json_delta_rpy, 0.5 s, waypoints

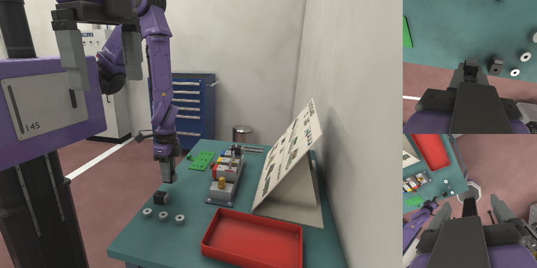R 479 -105 424, 0 0 -100, 0 -100 0, 94. L 338 206 58, 0 0 -100, 18 -98 0, 29. Base. Camera 773 -366 468, -44 82 -35, 88 47 -2

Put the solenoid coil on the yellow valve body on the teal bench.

{"right": {"position": {"x": -1.3, "y": -0.9, "z": 0.6}}, "left": {"position": {"x": -0.8, "y": 0.1, "z": -33.6}, "rotation": {"roll": 0.0, "pitch": -0.2, "yaw": 0.0}, "grip": 0.25}, "base": {"forward": 0.6, "left": 0.0, "turn_left": -0.1}}
